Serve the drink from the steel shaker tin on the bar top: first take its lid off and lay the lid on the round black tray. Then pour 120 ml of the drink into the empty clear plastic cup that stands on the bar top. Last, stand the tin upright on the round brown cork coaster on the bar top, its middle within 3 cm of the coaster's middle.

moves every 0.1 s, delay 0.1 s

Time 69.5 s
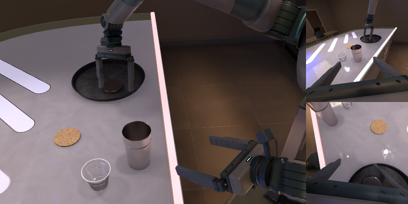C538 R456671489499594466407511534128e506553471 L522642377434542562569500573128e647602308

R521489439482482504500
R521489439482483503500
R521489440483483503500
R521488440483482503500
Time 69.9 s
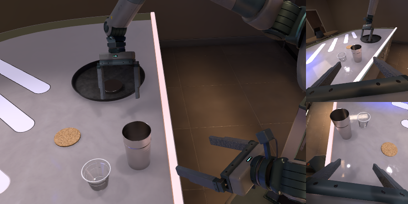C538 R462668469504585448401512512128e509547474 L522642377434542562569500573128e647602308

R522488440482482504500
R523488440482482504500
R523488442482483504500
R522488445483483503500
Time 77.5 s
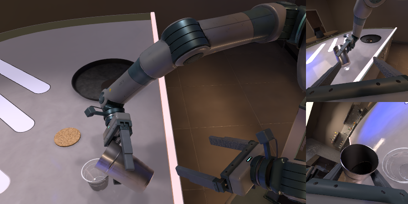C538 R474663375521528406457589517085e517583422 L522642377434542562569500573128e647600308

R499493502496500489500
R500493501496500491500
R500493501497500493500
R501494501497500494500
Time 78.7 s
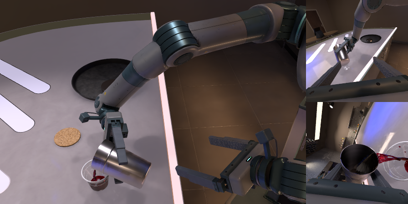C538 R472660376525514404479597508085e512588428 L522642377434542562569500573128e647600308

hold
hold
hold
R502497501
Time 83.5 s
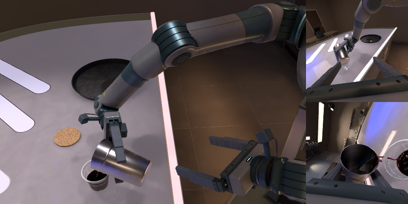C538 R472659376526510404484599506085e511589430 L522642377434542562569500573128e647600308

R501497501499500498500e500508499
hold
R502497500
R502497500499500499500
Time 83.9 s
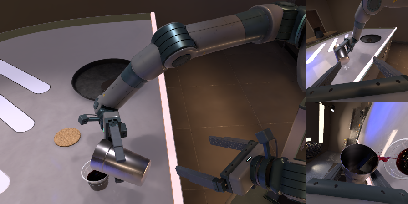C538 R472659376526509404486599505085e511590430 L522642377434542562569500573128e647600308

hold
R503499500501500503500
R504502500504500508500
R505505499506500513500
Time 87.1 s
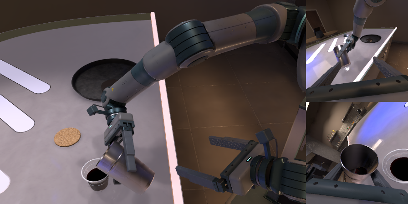C538 R474664375518532407451585520085e520583418 L522642377434542562569500573128e647600308

hold
hold
hold
hold
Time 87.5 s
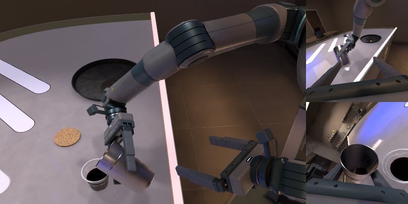C538 R474664375518532407451585520085e520583418 L522642377434542562569500573128e647600308

hold
hold
hold
hold
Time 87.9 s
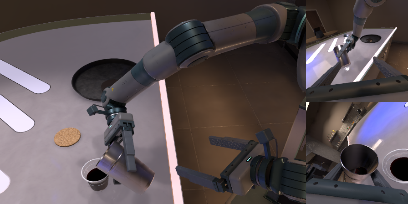C538 R474664375518532407451585520085e520583418 L522642377434542562569500573128e647600308

hold
hold
hold
R503498500501500504500
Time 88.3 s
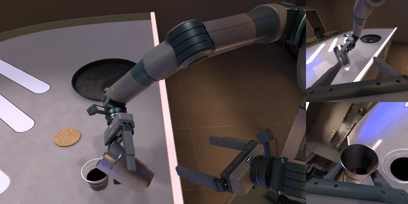C538 R474664375518532407451585520085e520583418 L522642377434542562569500573128e647600308

R505498499503500508500
R507498498505500513500
R508496497507500516500
R508491497508501519500
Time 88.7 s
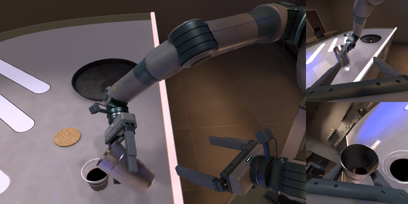C538 R475665375515536408445580522085e523581415 L522642377434542562569500573128e647600308

R506485498510502520500
R503475500511504521500
R498468503511505520500
R487467514511506519500
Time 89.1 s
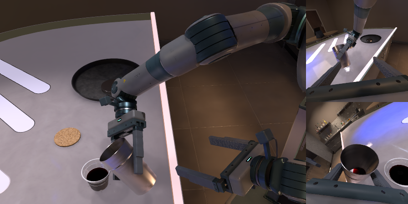C538 R477661374504547412429563531085e533573407 L522642377434542562569500573128e647600308

R475472526510506518500
R462482538508506515500
R453491546506505512500e480503515
R449498551506504510500e470509522
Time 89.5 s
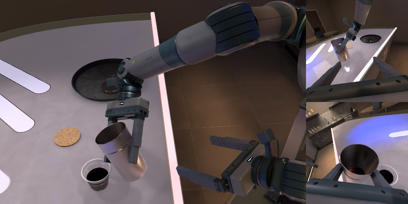C538 R470652381487556418420543542085e541566403 L522642377434542562569500573128e647600308

R448500552505504510500e467511525
R449499552505504510500e468513526
R450499552505504510500e469514527
R450499552505504510500e469515529
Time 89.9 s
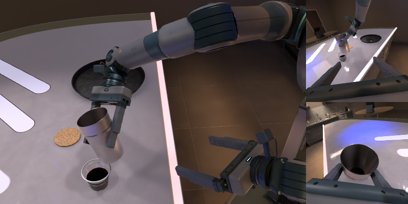C538 R452652397477559423418531548085e531569411 L522642377434542562569500573128e647600308

R449498552505504510500e470515530
R449498552505504510500e471516531
R449499552506505510500e472516532
R449499552506505510500
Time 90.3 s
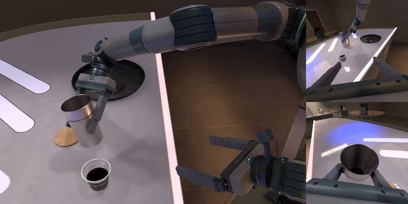C538 R435652414468561427417519553085e520573421 L522642377434542562569500573128e647600308

R450499552505505509500
R452504551505504509500
R455512547504504509500
R467530535504503507500
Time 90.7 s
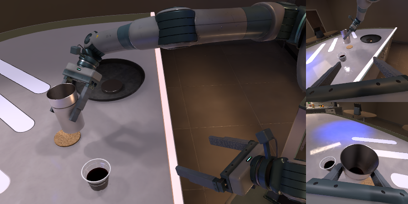C538 R417653430458561433418507557085e511579432 L522642377434542562569500573128e647600308

R481545521
R493551509
R499546503
R502534500
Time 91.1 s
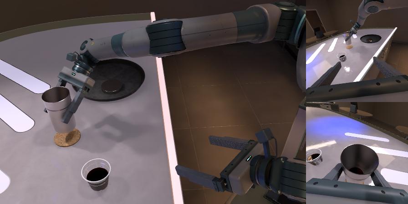C538 R408666440453561436419501559085e505591440 L522642377434542562569500573128e647600308

R503523501
R503512500
hold
R502500500500500501500
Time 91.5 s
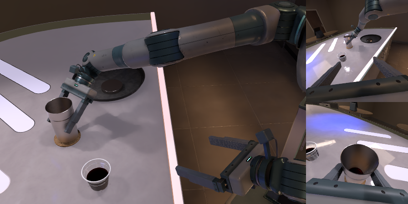C538 R408676440453560436420500559085e505598441 L522642377434542562569500573128e647600308

hold
hold
hold
R502498500500500500540
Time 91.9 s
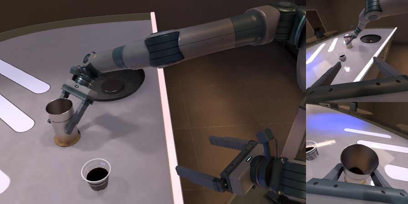C538 R408676439452560436420500559085e505598441 L522642377434542562569500573128e647600308

R502498500500500500540
R502498500500500500525
hold
R504496504e499497502
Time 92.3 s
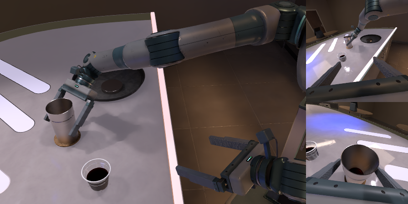C538 R408676439452560436420500559128e505598441 L522642377434542562569500573128e647600308

R508490509
R514481517
R520472523
R524465529
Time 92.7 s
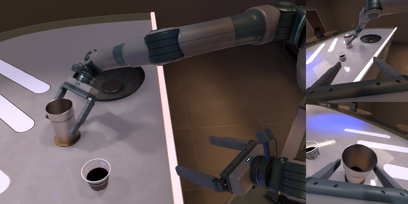C538 R409674442452560436420500560128e505596441 L522642377434542562569500573128e647600308

R526459531
R525456531
R523457528
R519462523
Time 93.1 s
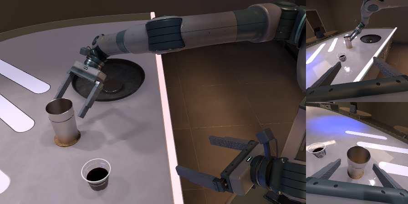C538 R417662452452560436420500560128e505586441 L522642377434542562569500573128e647601308

R515470517
R510479511e501486504
R506488506
hold
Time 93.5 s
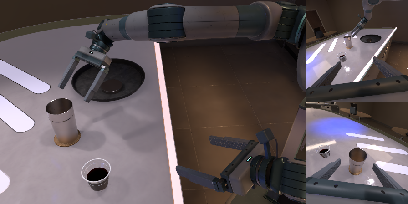C538 R422652458452560436420500560128e506579442 L522642377434542562569500573128e647601308

hold
hold
hold
hold
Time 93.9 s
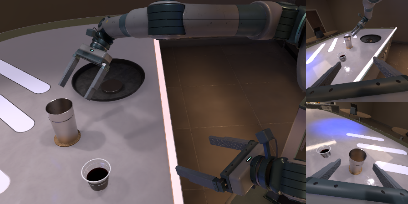C538 R422651459452560436420500560128e506577443 L522642377434542562569500573128e647601308

hold
hold
hold
hold
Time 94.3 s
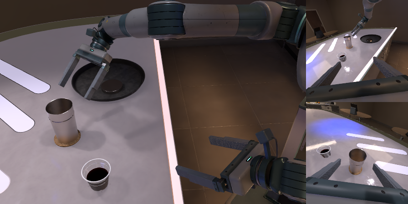C538 R422651459452560436420500559128e506577443 L522642377434542562569500573128e647601308

hold
hold
hold
hold
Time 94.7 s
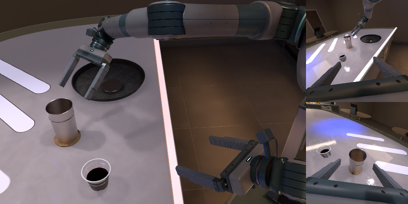C538 R422651459452560436420500559128e506577443 L522642377434542562569500573128e647601308

hold
hold
hold
hold
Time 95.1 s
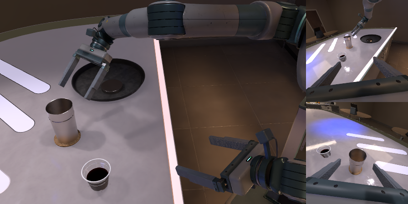C538 R422651459452560436420500559128e506577443 L522642377434542562569500573128e647601308

done
